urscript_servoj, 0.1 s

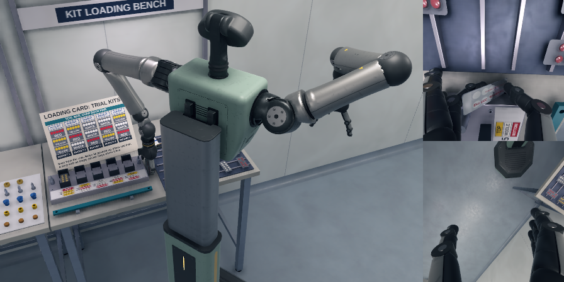R joints -27 128 32 129 -67 25 64, 412 -313 399, 0 0 -100, 0 100 0, 126, tips 0 -75 145, 23 74 147, 0 74 147, -23 74 147. L joints 50 89 -128 119 -14 -29 151, 130 432 12, -1 0 -100, -59 -80 0, 29, tips 0 27 143, 23 -92 138, 0 -19 144, -23 -91 138. Torso joints 943. Base. Camera -956 -644 1312, 67 44 -60, 56 -83 1
servoj([-0.4788, 2.2405, 0.5618, 2.2500, -1.1617, 0.4302, 1.1133]) # right
rq_move(0) # right
set_thumb([0.000, -0.075, 0.145]) # right
set_index([0.023, 0.074, 0.147]) # right
set_middle([0.000, 0.074, 0.147]) # right
set_ring([-0.023, 0.074, 0.147]) # right
servoj([0.8753, 1.5539, -2.2310, 2.0808, -0.2528, -0.5071, 2.6406]) # left
rq_move(197) # left
set_thumb([0.000, 0.027, 0.143]) # left
set_index([0.023, -0.092, 0.138]) # left
set_middle([0.000, -0.019, 0.144]) # left
set_ring([-0.023, -0.091, 0.138]) # left
set_torso([0.943])
set_base([0.000, 0.000, 0.0000])

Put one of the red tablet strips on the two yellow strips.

servoj([-0.4776, 2.2396, 0.5616, 2.2513, -1.1623, 0.4299, 1.1136]) # right
servoj([0.8724, 1.5545, -2.2323, 2.0883, -0.2490, -0.5139, 2.6429]) # left
rq_move(217) # left
set_thumb([0.000, 0.022, 0.143]) # left
set_index([0.023, -0.085, 0.142]) # left
set_middle([0.000, -0.016, 0.144]) # left
set_ring([-0.023, -0.084, 0.142]) # left
set_base([0.000, 0.000, 0.0003])
